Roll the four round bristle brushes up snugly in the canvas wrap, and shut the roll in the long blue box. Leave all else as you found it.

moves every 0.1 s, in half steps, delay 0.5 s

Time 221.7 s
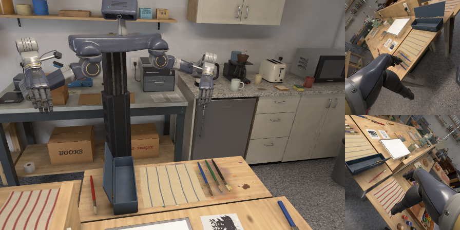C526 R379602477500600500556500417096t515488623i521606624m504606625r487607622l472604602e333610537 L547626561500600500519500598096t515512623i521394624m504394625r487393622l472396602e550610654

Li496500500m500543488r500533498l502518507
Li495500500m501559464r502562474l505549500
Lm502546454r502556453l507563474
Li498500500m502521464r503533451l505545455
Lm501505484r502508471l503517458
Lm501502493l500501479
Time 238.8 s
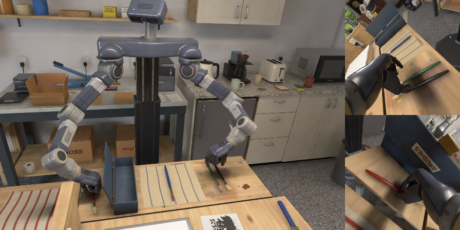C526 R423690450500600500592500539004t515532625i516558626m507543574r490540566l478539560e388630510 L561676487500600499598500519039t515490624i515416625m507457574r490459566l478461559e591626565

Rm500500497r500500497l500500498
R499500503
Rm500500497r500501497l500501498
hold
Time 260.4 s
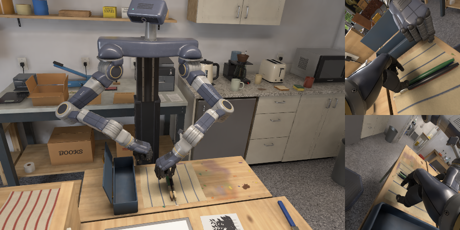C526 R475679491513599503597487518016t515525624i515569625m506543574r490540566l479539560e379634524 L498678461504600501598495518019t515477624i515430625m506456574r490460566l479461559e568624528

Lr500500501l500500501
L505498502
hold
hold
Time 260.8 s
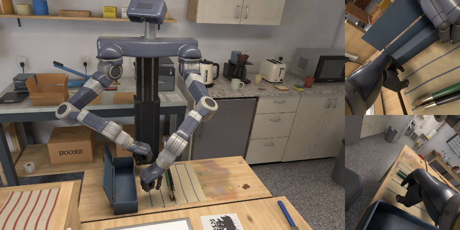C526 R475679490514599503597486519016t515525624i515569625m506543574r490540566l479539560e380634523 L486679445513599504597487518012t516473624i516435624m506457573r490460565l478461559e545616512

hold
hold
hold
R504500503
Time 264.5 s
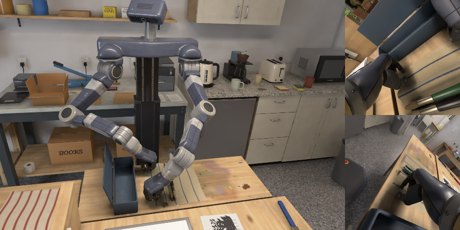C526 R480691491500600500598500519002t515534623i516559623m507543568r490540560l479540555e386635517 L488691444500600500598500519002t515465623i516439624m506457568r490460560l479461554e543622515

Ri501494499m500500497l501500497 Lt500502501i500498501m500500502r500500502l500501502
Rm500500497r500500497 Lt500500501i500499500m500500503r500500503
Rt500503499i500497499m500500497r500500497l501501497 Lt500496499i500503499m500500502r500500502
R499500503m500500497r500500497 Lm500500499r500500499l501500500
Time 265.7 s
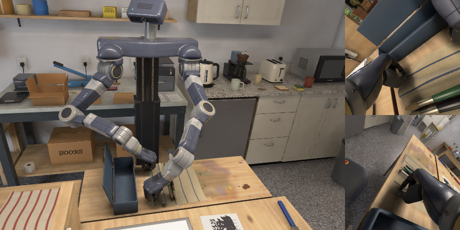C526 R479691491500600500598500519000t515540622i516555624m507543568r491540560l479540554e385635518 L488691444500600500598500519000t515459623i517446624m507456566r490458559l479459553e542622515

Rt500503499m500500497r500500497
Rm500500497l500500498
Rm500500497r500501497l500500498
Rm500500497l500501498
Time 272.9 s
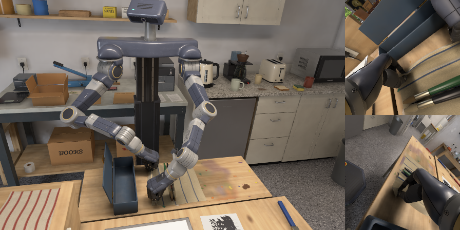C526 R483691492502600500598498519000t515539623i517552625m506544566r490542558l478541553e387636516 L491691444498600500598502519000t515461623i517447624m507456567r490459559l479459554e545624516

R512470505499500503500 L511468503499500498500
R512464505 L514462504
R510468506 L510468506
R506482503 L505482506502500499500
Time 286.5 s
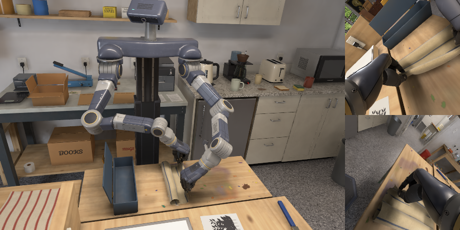C526 R518682499500600500598500519000t516539623i518553625m507545563r490543556l478542551e417632499 L525682451500600500598500519000t515459624i517445625m507455563r490457556l478458551e567624527

hold
R484482499501500497500 L484486499500500496500
R467464497e465488498 L469474496502500490500
R458458497501500497500 L461468494502500490500
R457462496500500496500 L461472494501500488500
R453472493500500496500 L459480495503500485500
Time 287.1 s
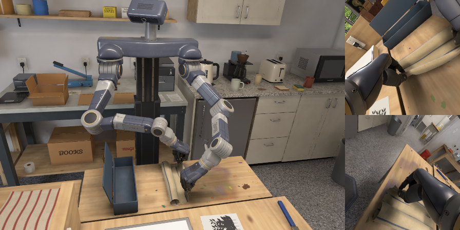C526 R519682499500600500598500519000t516539623i518553625m507545563r490543556l478542551e417632499 L525682451499600500598501519000t515459624i517445625m507455563r490457556l478458551e567624527

R451484492502500495500 L457488496504500482500
R452496494502500495500 L456494494503500480500e463470465
R452504494502500495500 L458500493502500478500
R456512494502500495500 L463508495503500480500
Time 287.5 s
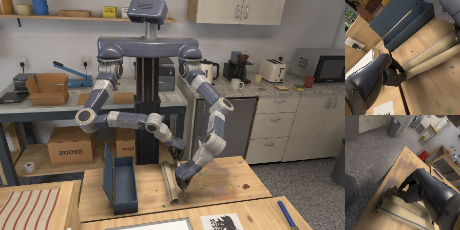C526 R511675498503600500598497519000t516539623i518553625m507545563r490543556l478542551e408630500 L518677449507600501598493519000t515459624i517445625m507455563r490457556l478458551e565620523

R461518495502500495500e467508527 L467514497504500482500
R471524497e475508522 L472518499503500485500
R478526496501500497500e484512522 L478518498501500486500
R486528499501500497500 L486518499501500488500
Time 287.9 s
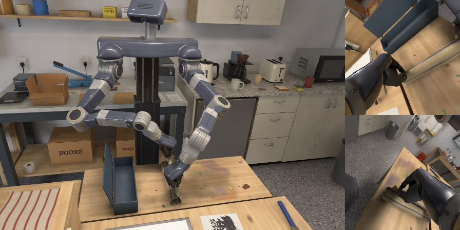C526 R500673496507600501598493518000t516539623i518553625m507545563r490543556l478542551e397632506 L509676448522598504596478518000t515459624i517445625m507455563r490457556l478458551e558614516

R491528500501500497500 L489518501502500490500
R494528501501500497500 L492520502502500490500
R494526501 L492518502502500490500
R496516502 L494510501
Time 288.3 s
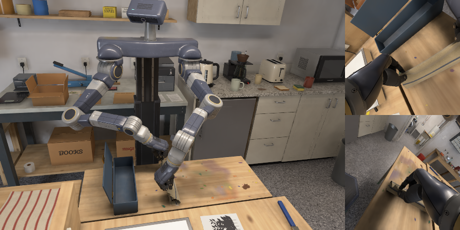C526 R494677495510599502598490518000t516539623i518553625m507545563r490543556l478542551e392634511 L504679447532594507593467518000t515459624i517445625m507455563r490457556l478458551e550613512

hold
hold
hold
L502498504
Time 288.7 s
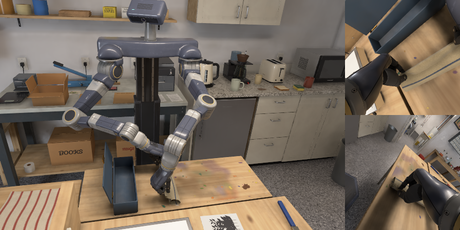C526 R492684494513599502597487518000t516539623i518553625m507545563r490543556l478542551e390638516 L502684446541591508589458517000t515459624i517445625m507455563r490457556l478458551e541612510

hold
hold
R503498501
hold
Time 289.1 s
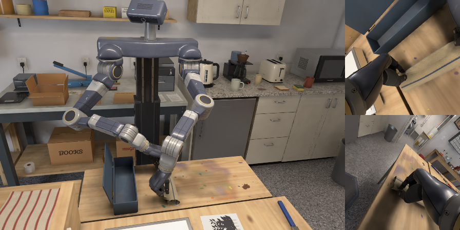C526 R492685494512599502598487518000t516539623i518553625m507545563r490543556l478542551e390638516 L501684446541591508589458517000t515459624i517444625m507455563r490457556l478458551e540612510

hold
hold
R506482503 L509486504497500508500
R514464506499500503500 L517472507497500515500
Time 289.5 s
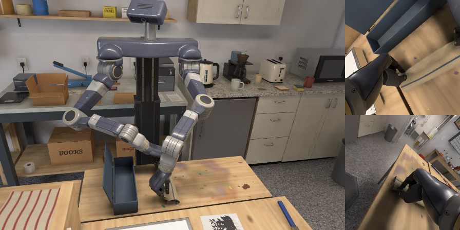C526 R492685494512599502598487518000t516539623i518553625m507545563r490543556l478542551e390638516 L501684446541591508589458517000t515459624i517444625m507455563r490457556l478458551e540612510

R522456507498500505500 L524468508496500518500
R526458507499500507500 L527472508496500518500
R534466509498500505500e530474457 L532476510497500520500
R542474512498500505500 L537480510497500520500
R549484512498500505500 L544486511497500520500e546512528
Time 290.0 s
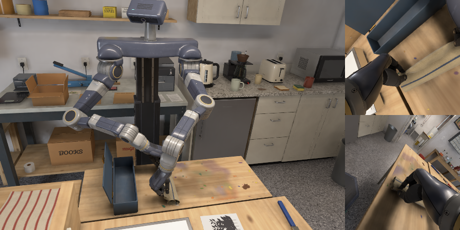C526 R492683494512599502598487518000t516539623i518553625m507545563r490543556l478542551e391638515 L501683446539592508590460517000t515459624i517444625m507455563r490457556l478458551e542612510

R554494512498500505500 L547494512496500522500e544514529
R554504512498500505500 L547504512497500520500
R551516511498500505500 L544512511496500518500
R541526510 L539520509497500515500
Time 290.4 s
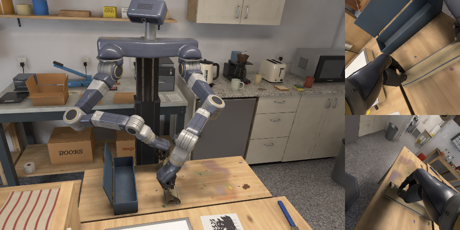C526 R498675495508600502598492518000t516539623i518553625m507545563r490543556l478542551e395633508 L507677447526596505595474518000t515459624i517444625m507455563r490457556l478458551e554614515

R534532509499500503500 L532524510499500512500
R530536509 L528526510499500507500
R526536507498500501500 L527524508498500505500
R514522506 L516516505
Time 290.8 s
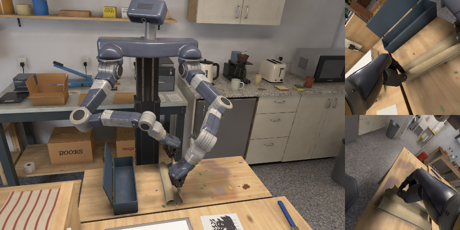C526 R510674497503600501598497519000t516539623i518553625m507545563r490543556l478542551e409630499 L517676449509600501598491519000t515459624i517445625m507455563r490457556l478458551e566619523

hold
hold
hold
hold
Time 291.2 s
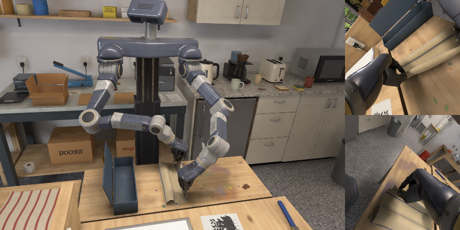C526 R518681499500600500598500519000t516539623i518553625m507545563r490543556l478542551e417632499 L524682451501600500598499519000t515459624i517445625m507455563r490457556l478458551e567624527

hold
R498500501
hold
R498498501
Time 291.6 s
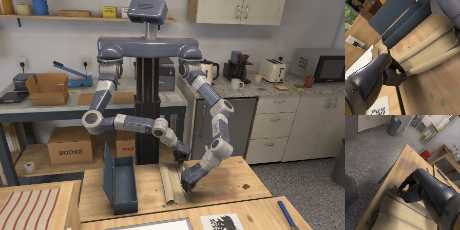C526 R520683499500600500598500519000t516539623i518553625m507545563r490543556l478542551e417632499 L526683451500600500598500519000t515459624i517445625m507455563r490457556l478458551e567624527

R498498501
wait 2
R483480498 L484484499501500497500
R466460495e466486495 L467470497501500493500
R456454494501500497500e458484497 L459466495502500490500
R454460495502500495500e456490503 L457470496503500489500
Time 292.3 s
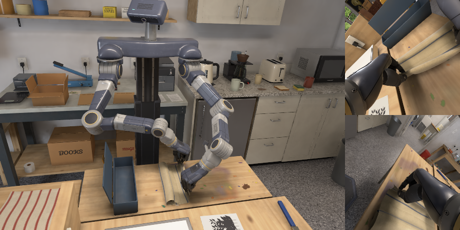C526 R519683499500600500598500519000t516539623i518553625m507545563r490543556l478542551e417632499 L526683451500600500598500519000t515459624i517445625m507455563r490457556l478458551e567624527

R452470494502500495500 L456476494503500485500
R449482493502500495500 L454484495503500480500
R449494493502500495500 L454494495502500478500
R451506492502500495500 L456504494504500478500e453472466
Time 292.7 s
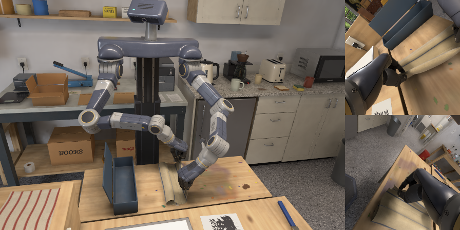C526 R515678498501600500598499519000t516539623i518553625m507545563r490543556l478542551e414631499 L522680450503600500598497519000t515459624i517445625m507455563r490457556l478458551e567622526

R453514493502500495500 L461508494503500480500e447476464
R459518495502500495500 L464514496503500480500e448482473
R470524498 L472518499502500483500
R480528497501500497500 L478518498502500487500
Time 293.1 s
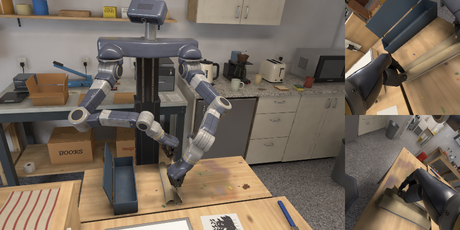C526 R504672496505600501598494518000t516539623i518553625m507545563r490543556l478542551e403631502 L512675449516599503597484519000t515459624i517445625m507455563r490457556l478458551e562617520

R487528498 L486520499502500490500
R490528498499500498500 L489520501500500491500
R492528502501500497500 L489520501500500491500
R492526502501500497500 L491518500502500490500
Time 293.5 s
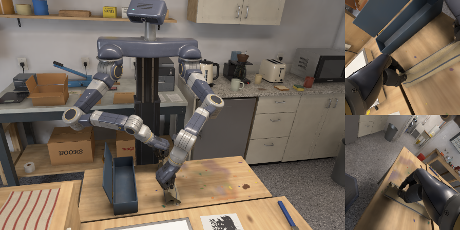C526 R495676495510599502598490518000t516539623i518553625m507545563r490543556l478542551e393634510 L504678447531595506593468518000t515459624i517444625m507455563r490457556l478458551e552613513

R494514501 L494510501
hold
hold
hold
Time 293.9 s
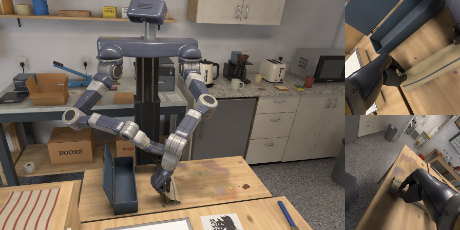C526 R492683494512599502598488518000t516539623i518553625m507545563r490543556l478542551e390638516 L501683446539592507590460517000t515459624i517444625m507455563r490457556l478458551e542612510

hold
R501500502
L502498504
L503498505
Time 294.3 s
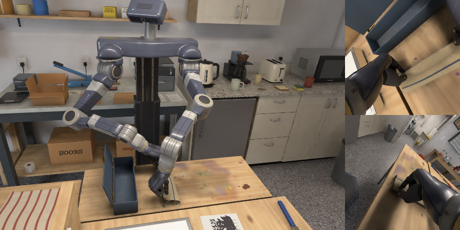C526 R491685494513599503597487518000t516539623i518553625m507545563r490543556l478542551e390639517 L500685446542591508589458517000t515459624i517444625m507455563r490457556l478458551e539612510

hold
hold
hold
R494500501 L492500502
R486500499 L484502499
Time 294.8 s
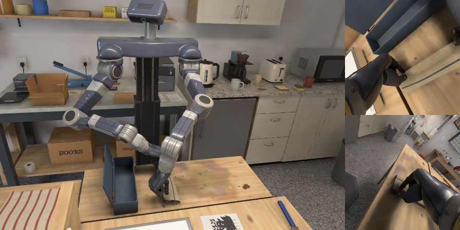C526 R491685494513599502597487518000t516539623i518553625m507545563r490543556l478542551e390639517 L501684446542591508589458517000t515459624i517444625m507455563r490457556l478458551e539612510

R481500499 L479502500
R482500500e488494504 L482500500
R489500501 L489498501
R498500501
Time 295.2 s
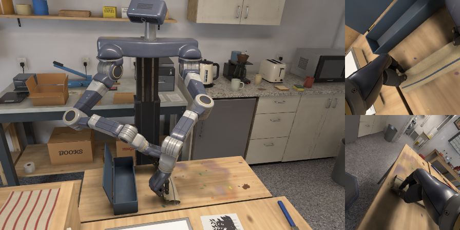C526 R491685494513599502597487518000t516539623i518553625m507545563r490543556l478542551e390639517 L501685446542591508589458517000t515459624i517444625m507455563r490457556l478458551e539612510

hold
hold
hold
hold
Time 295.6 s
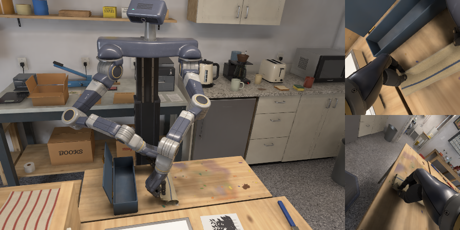C526 R488685493513599502597487518000t516539623i518553625m507545563r490543556l478542551e388638519 L497685446542591508589458517000t515459624i517444625m507455563r490457556l478458551e535612509

hold
hold
L502500504
hold
